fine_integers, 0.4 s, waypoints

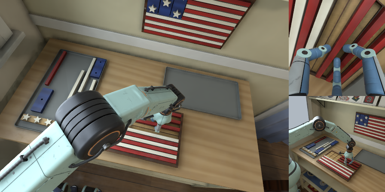R 437 -415 875, -6 3 -100, 100 -6 -6, 32, tips 0 -24 146, 21 12 146, -20 12 146. Base. Camera 160 -308 1647, 47 -3 -88, 14 -99 10
43718,-41514,87456,-22414,-21094,423,3176,0,-2400,14643,2054,1221,14643,-2041,1215,14608,0,0,0

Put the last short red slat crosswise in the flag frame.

44230,-40221,89913,-21956,-21580,442,3167,0,-2388,14596,2032,1237,14654,-2078,1223,14620,7,9,0
